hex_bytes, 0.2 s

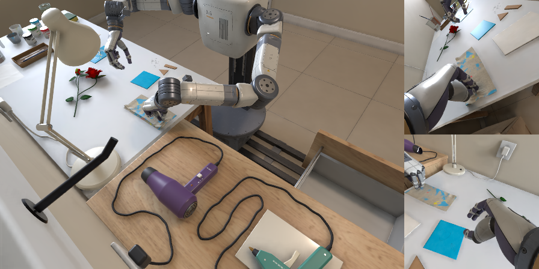R -389 603 908, 34 91 -25, -59 0 -81, 31, tips 15 24 124, 24 69 125, 6 70 125, -10 40 66, -21 39 59. L -210 674 638, -1 100 1, 78 2 -63, 0, tips 14 -43 124, 24 -47 124, 6 -49 125, -10 -41 58, -21 -40 52. Base. Camera 1445, -6 78 63, 100 8 0

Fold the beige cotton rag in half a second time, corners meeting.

800800800800800800ACD8008008008008008008008008008008008008008008007FE7FF735800800800FFF8008008008008008008008008007F47F77F7800800800800800800
